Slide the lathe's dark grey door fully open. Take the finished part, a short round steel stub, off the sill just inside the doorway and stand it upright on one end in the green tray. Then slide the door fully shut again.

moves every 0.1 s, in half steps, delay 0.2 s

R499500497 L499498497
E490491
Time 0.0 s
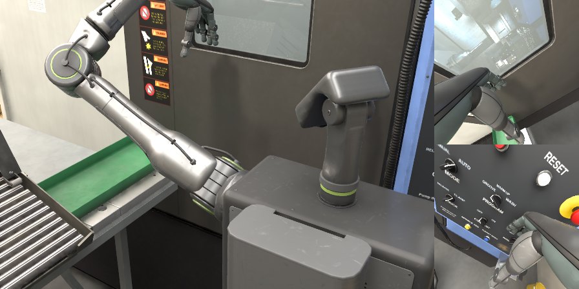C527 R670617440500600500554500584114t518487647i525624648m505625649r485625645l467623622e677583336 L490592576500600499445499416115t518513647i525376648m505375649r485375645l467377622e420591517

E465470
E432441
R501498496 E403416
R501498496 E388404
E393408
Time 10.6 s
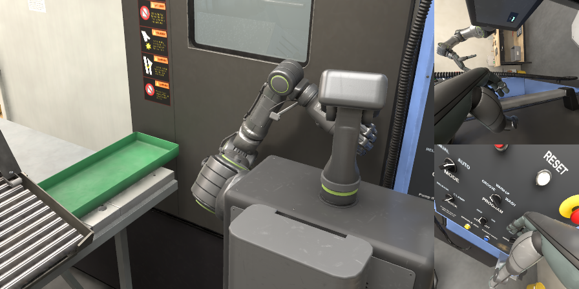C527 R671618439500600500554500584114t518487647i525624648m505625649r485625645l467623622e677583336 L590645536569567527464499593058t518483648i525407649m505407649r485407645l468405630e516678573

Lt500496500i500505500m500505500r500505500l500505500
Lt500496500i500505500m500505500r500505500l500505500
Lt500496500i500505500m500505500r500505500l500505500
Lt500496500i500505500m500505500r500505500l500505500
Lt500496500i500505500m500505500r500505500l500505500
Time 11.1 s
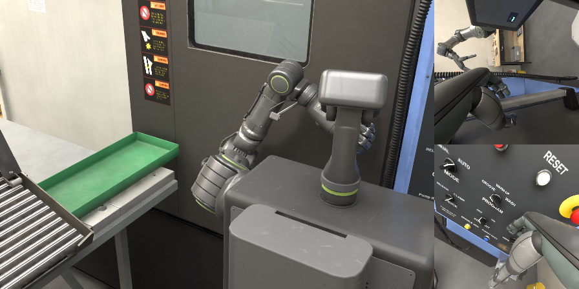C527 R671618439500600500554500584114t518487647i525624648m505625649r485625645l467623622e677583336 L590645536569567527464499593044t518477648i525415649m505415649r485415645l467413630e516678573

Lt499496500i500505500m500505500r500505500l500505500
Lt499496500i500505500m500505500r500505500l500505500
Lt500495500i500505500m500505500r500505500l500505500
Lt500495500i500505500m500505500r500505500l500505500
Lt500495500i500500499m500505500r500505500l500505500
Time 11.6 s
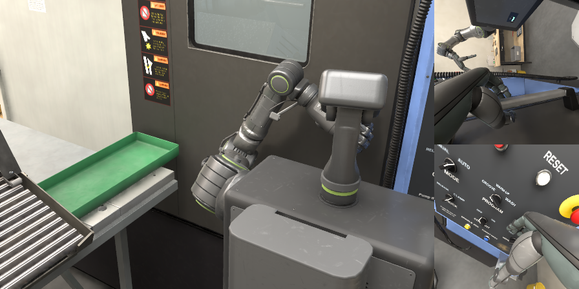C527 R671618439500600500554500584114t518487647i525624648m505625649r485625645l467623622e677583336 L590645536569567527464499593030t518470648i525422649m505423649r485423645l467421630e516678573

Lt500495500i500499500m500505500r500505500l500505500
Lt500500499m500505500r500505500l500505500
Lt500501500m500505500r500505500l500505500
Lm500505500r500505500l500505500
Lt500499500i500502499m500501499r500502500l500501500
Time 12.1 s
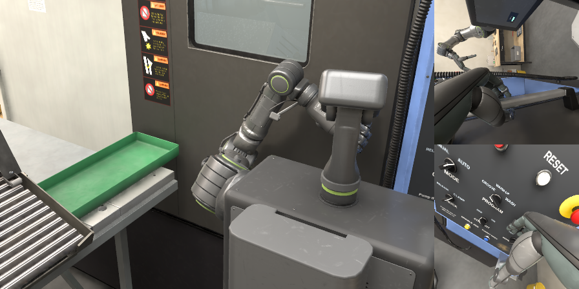C527 R671618440500600500554500584114t518487647i525624648m505625649r485625645l467623622e677583336 L591645536569567527464499593024t518468648i525421650m505431650r485431645l467429630e516678573

Lt501486497i500508498m500503498
Lt502478494i500512497m500505497
Lt503476492i500513496m500507497
Lt503474491i499515495m500508496
Lt503471489i499518494m500509496l501502500
Lt504468487i499519493m501510495l501502499
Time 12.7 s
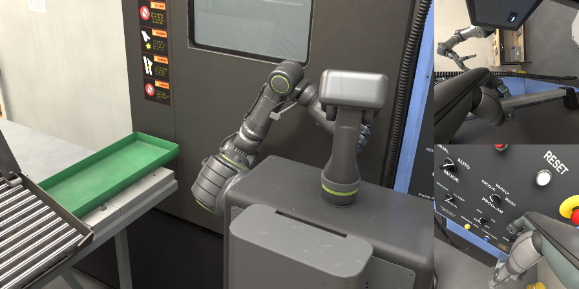C527 R671618440500600500554500584114t518487647i525624648m505625649r485625645l467623622e677583336 L591646536569567527464499593018t518464647i525424649m505433649r485433645l467430630e516678573

Lt505465485i499521492m501511495
Lt505463484i499522492l499501500
hold
Li500522492
L492496494
L489496497l500499500
L484496502
L477496507
L470496511t505465485l500502499
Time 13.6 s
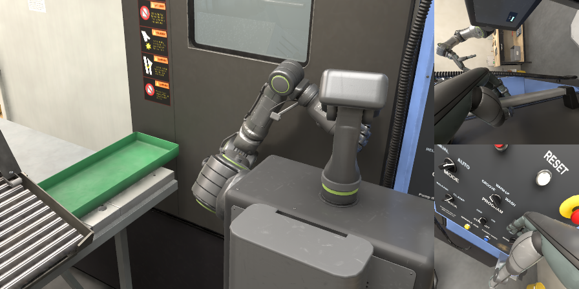C527 R671618440500600500554500584114t518487647i525624648m505625649r485625645l467623622e677583336 L591646536569567527464499593015t517462646i524425649m505433649r485433645l467431630e515678573

L463496515
L455496519t506465483m501511494
L446496524
L443496527
L440496530
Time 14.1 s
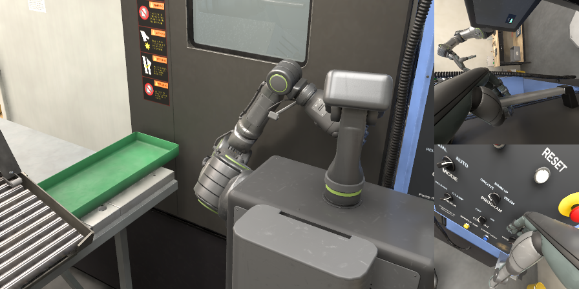C527 R672618439499600500554500584114t518487647i525624648m505625649r485625645l467623622e675582335 L589646538569567527465498594015t517459646i523423649m504431649r485433645l468431629e506676574

L442496529
L444496528
L444496528
L444494528
L442494529
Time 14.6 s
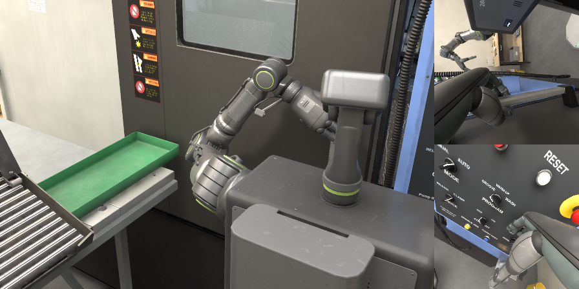C527 R671618440500600500554500584114t518487647i525624648m505625649r485625645l467623622e677583336 L580646544570566527465498594015t517459646i523423649m505431649r485433645l468431629e488672574

L438494530
L436494531
L435496533
L435496533
L436496533
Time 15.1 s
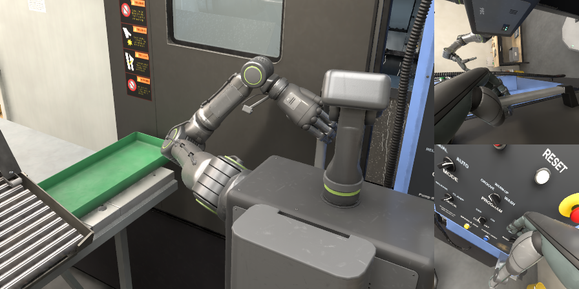C527 R671618439499600500554500584114t518487647i525624648m505625649r485625645l467623622e677583335 L572646550570566527465498594015t517459646i523422649m505431649r485433645l468431629e469667571

L438496532
L440496530
L441496527
L445496526
L447496525
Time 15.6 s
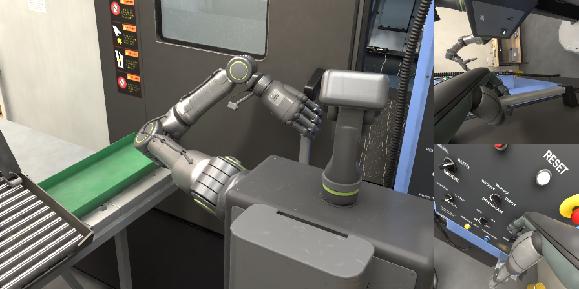C527 R671618440500600500554500584114t518487647i525624648m505625649r485625645l467623622e677583336 L562646556570566527465498594015t517459646i523423649m505431649r485433645l468431629e453659565

L451494524
L455494523
L456494521
L460494520
L463494517
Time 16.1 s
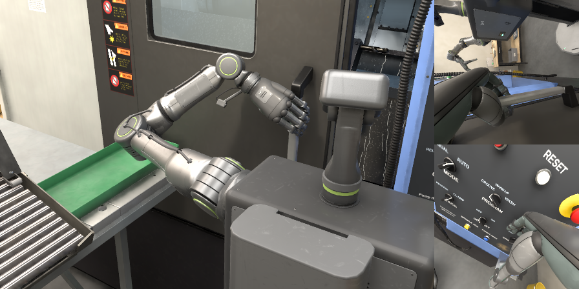C527 R671618439500600500554500584114t518487647i525624648m505625649r485625645l467623622e677583336 L555646560570566527465498594014t517459646i523423649m505431649r485433645l468431629e443653560

L469494515
L474494510
hold
Lt505467485
hold
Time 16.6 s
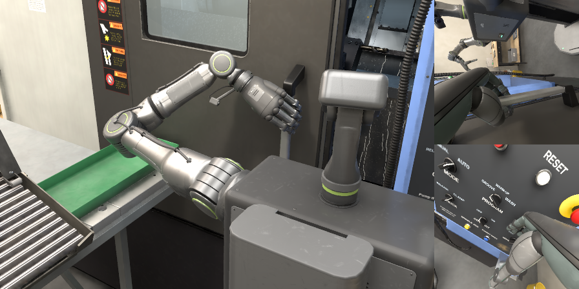C527 R671618440500600500554500584114t518487647i525624648m505625649r485625645l467623622e677583336 L551646563570566528465498594014t518458645i523423649m505431649r485433645l468431629e438650557

hold
hold
L484496502
L481496505
L477496508
L474496510
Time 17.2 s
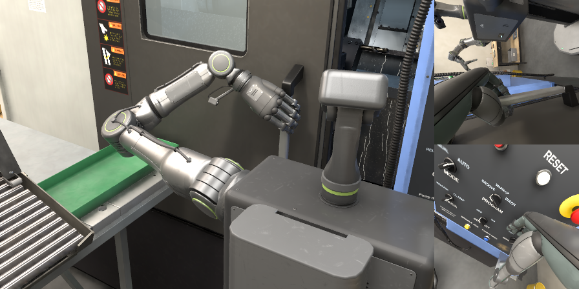C527 R671618439500600500554500584114t518487647i525624648m505625649r485625645l467623622e677583336 L550646564570566528465498594014t518458646i523422649m505431649r485433645l468431629e437649556

L472496512
L470496513
L470494513
L472494512
L474496511
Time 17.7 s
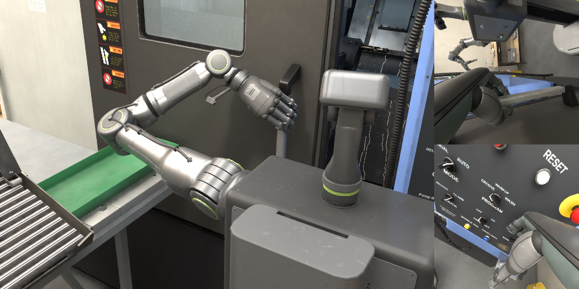C527 R671618439500600500554500584114t518487647i525624648m505625649r485625645l467623622e677583336 L548646565570566528465498594014t518458646i523422649m505431649r485433645l468431629e434647554

L474496511
L474496510
L474496510
L474496511
L472496512
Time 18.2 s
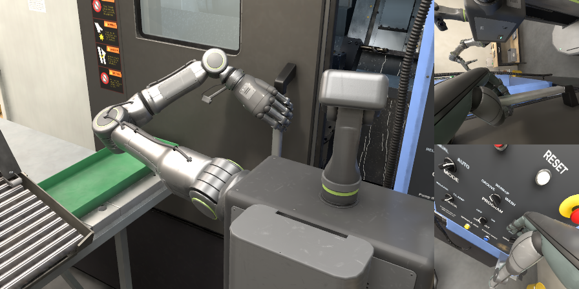C527 R671618439500600500554500584114t518487647i525624648m505625649r485625645l467623622e677583336 L545646567570566528465498594014t518458646i523422649m505431649r485433645l468431629e432644552

L472496512
L472496512
L472496512
L472496512
L472496512
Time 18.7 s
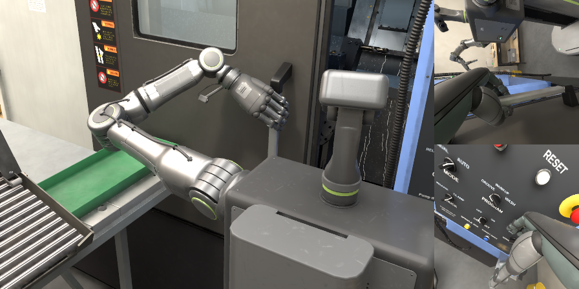C527 R671618439500600500554500584114t518487647i525624648m505625649r485625645l467623622e677583336 L543646569570566528465498594014t518458646i523422649m505431649r485433645l468431629e429641550

L472496510
L472496510
L472496510
L472496510
L472496510
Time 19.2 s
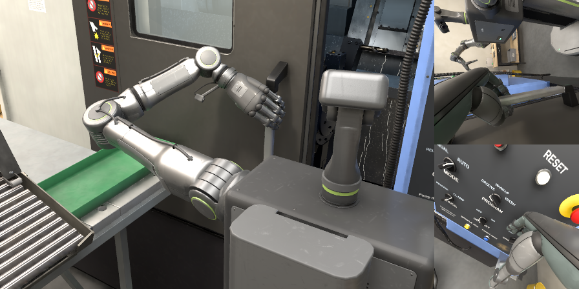C527 R671618439500600500554500584114t518487647i525624648m505625649r485625645l467623622e677583336 L540646570570566528465498594014t518458646i523422649m505431649r485433645l468431629e427638547

L472496510
L472496510
L472496510
L472496510
L472496510
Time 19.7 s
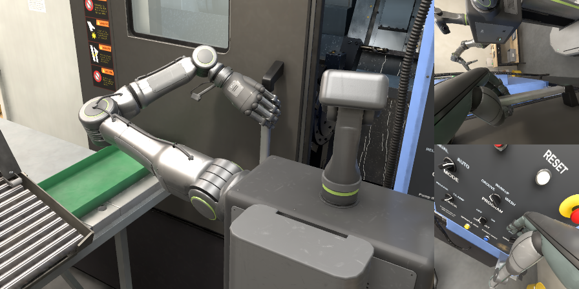C527 R671618439500600500554500584114t518487647i525624648m505625649r485625645l467623622e677583336 L537646572570566528465498594014t518458646i523422649m505431649r485433645l468431629e425635545

L472496510
L472496510
L472496512
L472496510
L472496510
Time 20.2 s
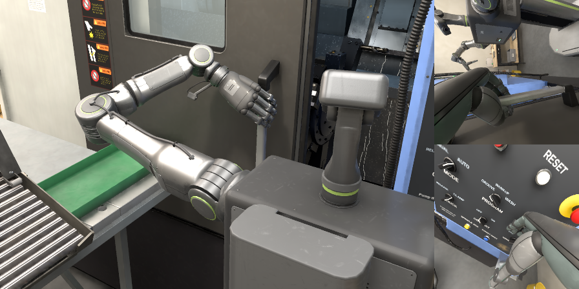C527 R671618439500600500554500584114t518487647i525624648m505625649r485625645l467623622e677583336 L534646574570566528465498594014t517458646i523422649m505431649r485433645l468431629e424632543

L472496510
L474496510
L474496510
L474496510
L472496510
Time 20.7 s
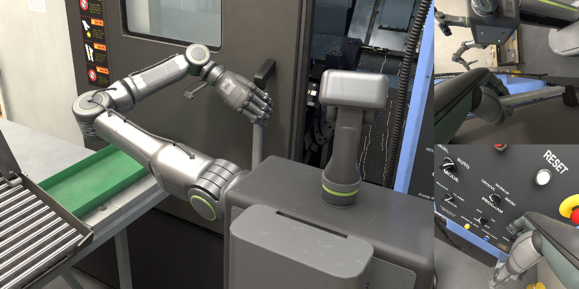C527 R671618439500600500554500584114t518487647i525624648m505625649r485625645l467623622e677583336 L532646576570566528465498594014t517458646i523422649m505431649r485433645l468431629e423629542

L472496510
L472496510
L472496510
L474496510
L474496510
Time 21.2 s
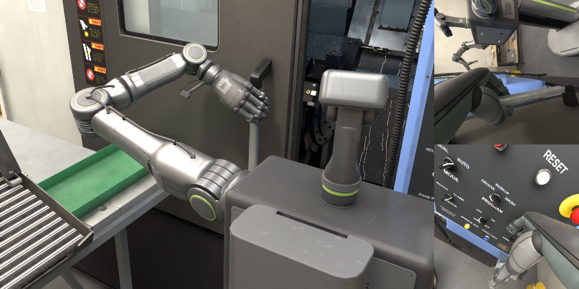C527 R671618439500600500554500584114t518487647i525624648m505625649r485625645l467623622e677583336 L529646577570566528465498594014t518458646i523422649m505431649r485433645l468431629e422627540

L474496510
L472498510
L472498510
L472498510
L472498510
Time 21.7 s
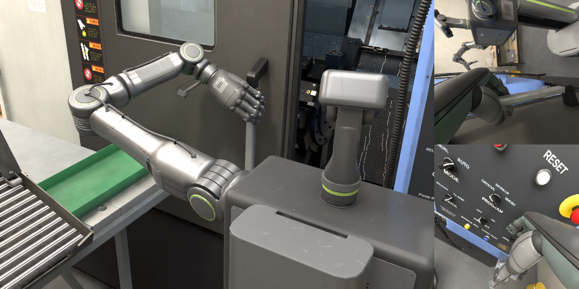C527 R671618439500600500554500584114t518487647i525624648m505625649r485625645l467623622e677583336 L527646579570566528465498594014t517458646i523422649m505431649r485433645l468431629e421624538

L472498510
L472498510
L472498510
L472498510
L472498510
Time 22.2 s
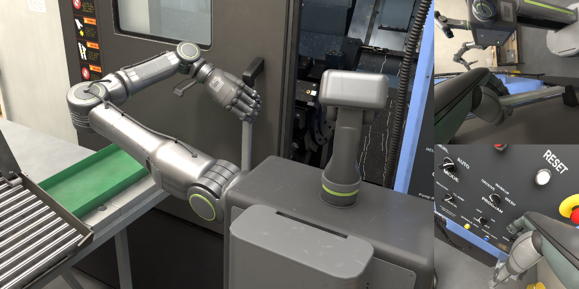C527 R671618439500600500554500584114t518487647i525624648m505625649r485625645l467623622e677583336 L524646581570566528465498594014t517458646i523422649m505431649r485433645l468431629e420622537

L471498508
L471498508
L472498510
L472498510
L472498510
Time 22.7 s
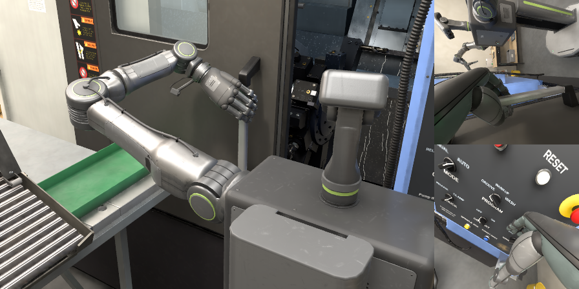C527 R671618439500600500554500584114t518487647i525624648m505625649r485625645l467623622e677583336 L521646582570566528465498594014t517458646i523422649m505431649r485433645l468431629e420619536

L472496510
L470496511
L470498511
L472498510
L472498510
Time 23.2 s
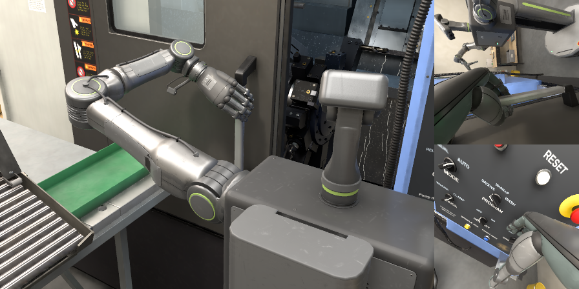C527 R671618439500600500554500584114t518487647i525624648m505625649r485625645l467623622e677583336 L519646584570566528465498594014t517458646i523422649m505431649r485433645l468431629e420617535

L471498508
L473496508
L473496508
L473496508
L473496508
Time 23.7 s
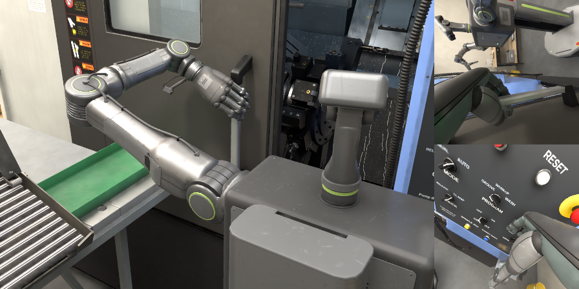C527 R671618439500600500554500584114t518487647i525624648m505625649r485625645l467623622e677583336 L516646586570566528465498594014t517458646i523422649m505431649r485433645l468431629e420616534

L473496508
L471496508
L471496508
L472496510
L472498510
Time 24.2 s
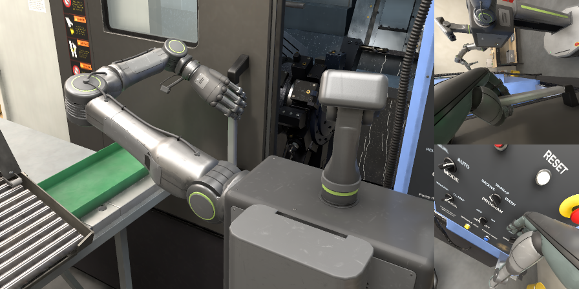C527 R671618439500600500554500584114t518487647i525624648m505625649r485625645l467623622e677583336 L514646587570566528465498594014t517458646i523422649m505431649r485433645l468431629e420615534

L474498510
L474498510
L474498510
L474498510
L472498510
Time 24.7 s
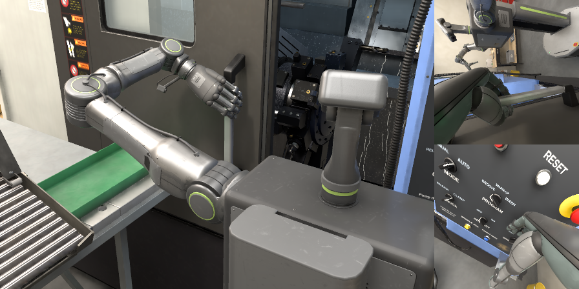C527 R671618439500600500554500584114t518487647i525624648m505625649r485625645l467623622e677583336 L511646589570566528465498594014t517458645i523422649m505431649r485433645l468431629e420617534

L472498510
L472498510
L472498510
L472498510
L472498510
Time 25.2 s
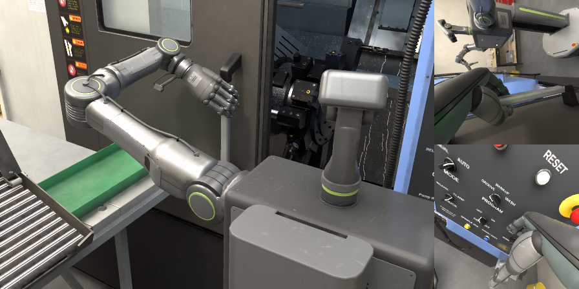C527 R671618439500600500554500584114t518487647i525624648m505625649r485625645l467623622e677583336 L508646591570566528465498594014t518458645i523422649m505431649r485433645l468431629e420618535

L472496510
L472496510
L474496510
L473496508
L473496508
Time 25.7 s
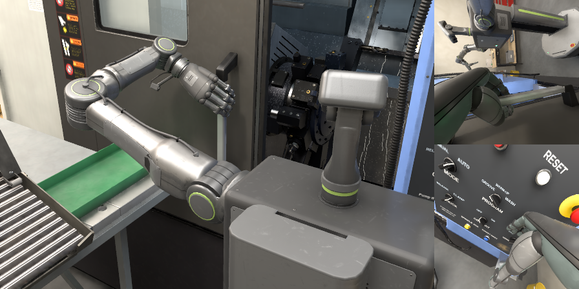C527 R671618439500600500554500584114t518487647i525624648m505625649r485625645l467623622e677583336 L505646593570566528465498594014t518458645i523422649m505431649r485433645l468431629e420619535

L473496508
L473496508
L473496508
L471496508
L471496508
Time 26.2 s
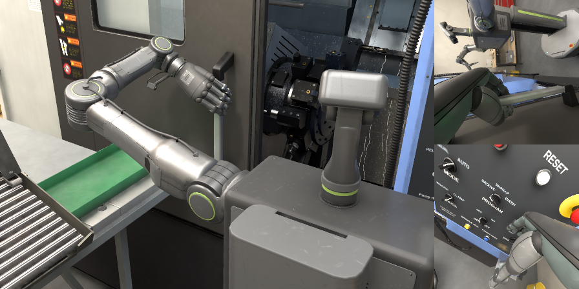C527 R671618439500600500554500584114t518487647i525624648m505625649r485625645l467623622e677583336 L503646594570566528465498594014t518458645i523422649m505431649r485433645l468431629e420620535

L471496508
L473496508
L473496508
L473496508
L473496508
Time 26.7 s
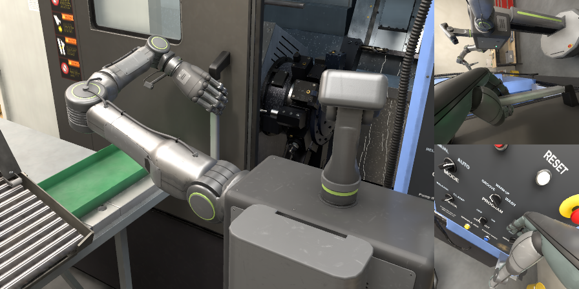C527 R671618440500600500554500584114t518487647i525624648m505625649r485625645l467623622e677583336 L500646596570566528465498594014t518458645i523422649m505431649r485433645l468431629e420621536

L473496508
L473496508
L474496510
L474496510
L474496510
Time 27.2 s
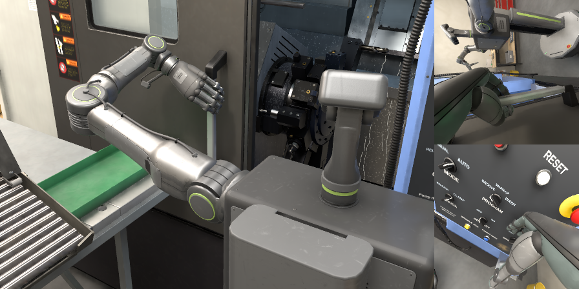C527 R671618439500600500554500584114t518487647i525624648m505625649r485625645l467623622e677583336 L498646598570566528465498594014t518458645i523422649m505431649r485433645l468431629e420624537

L474496510
L474496510
L473496508
L473496508
L473496508
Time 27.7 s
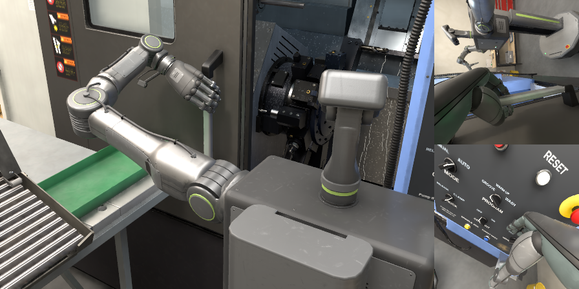C527 R671618439500600500554500584114t518487647i525624648m505625649r485625645l467623622e677583336 L495646600570566528465498594014t518458645i523422649m505431649r485433645l468431629e420626538

L473496508
L476496509
L476496509
L476496509
L473496508
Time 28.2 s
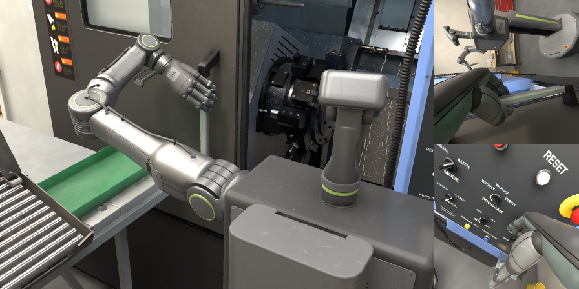C527 R671618439500600500554500584114t518487647i525624648m505625649r485625645l467623622e677583336 L492646601570566528465498594014t518458645i523422649m505431649r485433645l468431629e421628539

L473496508
L473496508
L475496507
L475496507
L475496507
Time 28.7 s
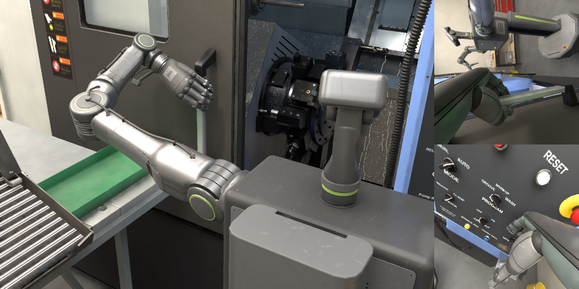C527 R671618439500600500554500584114t518487647i525624648m505625649r485625645l467623622e677583336 L490646603570566528465498594014t518458645i523422649m505431649r485433645l468431629e421629540

L475496507
L475498507
L475498507
L476498509
L474498510
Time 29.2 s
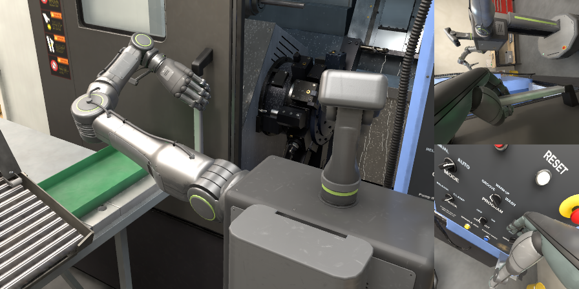C527 R671618439500600500554500584114t518487647i525624648m505625649r485625645l467623622e677583336 L487646605570566528465498594014t518458645i523422649m505431649r485433645l468431629e422631541

L474498510
L474498510
L473498508
L473498508
L473496508
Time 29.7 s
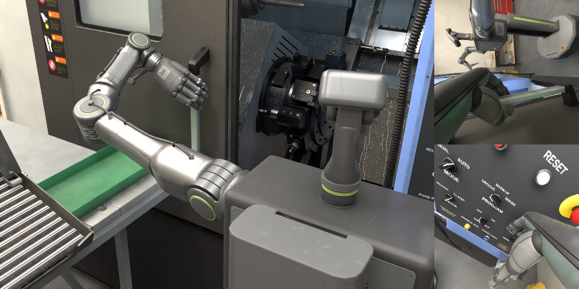C527 R671618439500600500554500584114t518487647i525624648m505625649r485625645l467623622e677583336 L485646606570566528465498594014t518458645i523422649m505431649r485433645l468431629e423633543

L476496509
L474496510
L476496509
hold
hold
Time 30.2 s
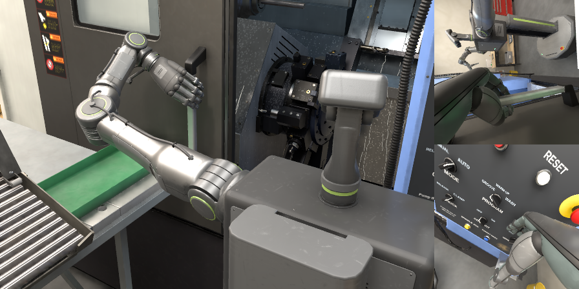C527 R671618439500600500554500584114t518487647i525624648m505625649r485625645l467623622e677583336 L482646608570566528465498594014t518458645i523422649m505431649r485433645l468431629e425634545

L486496502
L489496499
hold
hold
L489496499
L486496502494496502500
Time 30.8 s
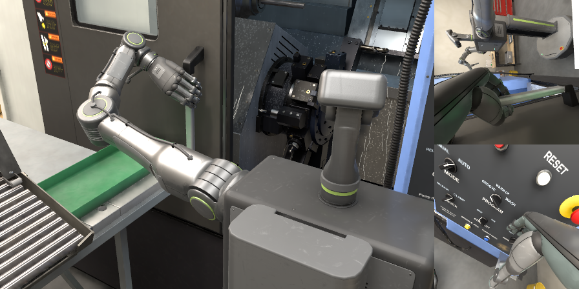C527 R671618440500600500554500584114t518487647i525624648m505625649r485625645l467623622e677583336 L481646609570566528465498594014t518458645i523422649m505431649r485433645l468431629e425635545

L482498503494494502500
L481498505
L477498507495492504500
L476496509495492504500
L476496509495492504500
L476496509494492502500
L476496509494492502500
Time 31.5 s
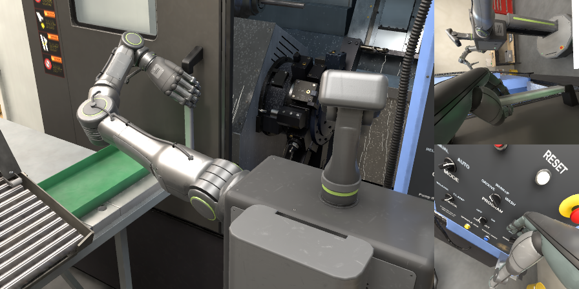C527 R671618439500600500554500584114t518487647i525624648m505625649r485625645l467623622e677583336 L479646610570565529463498593014t518457645i523422649m505431649r485433645l468431629e425634545

L477496507495492504500
L477496507495492504500
L479496506493492504500
L479496506493492504500l498501500
L479496506493490504500
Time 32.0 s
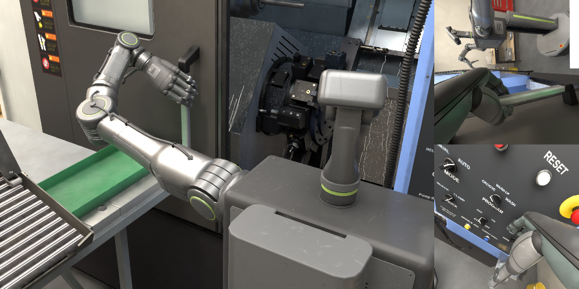C527 R671618440500600500554500584114t518487647i525624648m505625649r485625645l467623622e677583336 L477646612569565532460498592013t517457645i523422649m505431649r485433645l468431629e425634545

L478496504
L478496504493490504500
L476496505
L476496505493492506500
L476496505493490506500
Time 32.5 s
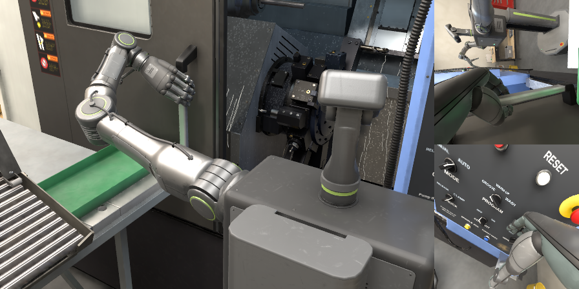C527 R671618439500600500554500584114t518487647i525624648m505625649r485625645l467623622e677583336 L475646613569564534458498591013t517457645i524422649m505431649r485433645l468430629e424634544

L478494504
L480494502
hold
hold
hold
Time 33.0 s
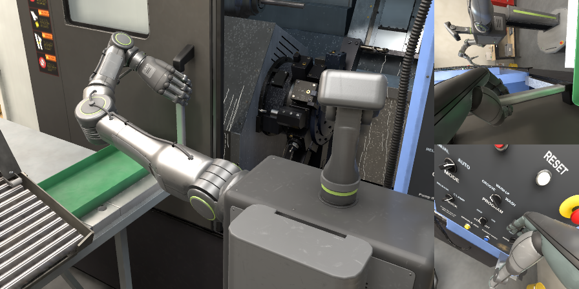C527 R671618440500600500554500584114t518487647i525624648m505625649r485625645l467623622e677583336 L473646614568564536455497589013t517457645i524423649m505431649r485433645l468430629e424633544

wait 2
L489494497
L487494497t507469485l497502500
L485494500
L484494501
L482496501491494505500
